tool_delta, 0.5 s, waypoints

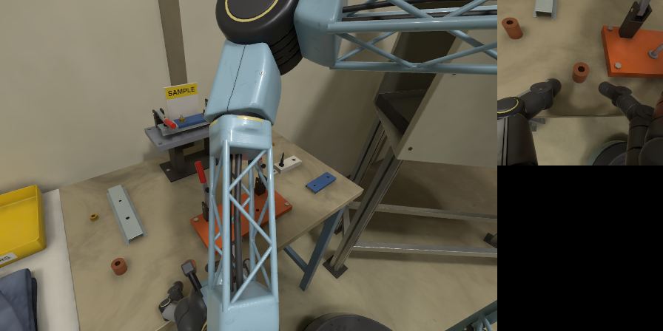R -91 527 251, -38 60 70, 84 -10 53, 54, tips 0 -39 176, 30 122 160, 0 37 178, -30 122 160. Base. Camera 583, 3 62 79, 100 -5 0

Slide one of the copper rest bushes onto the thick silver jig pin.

R502503525502499500488t500505500i500502498m500495499r500502498 B500500500
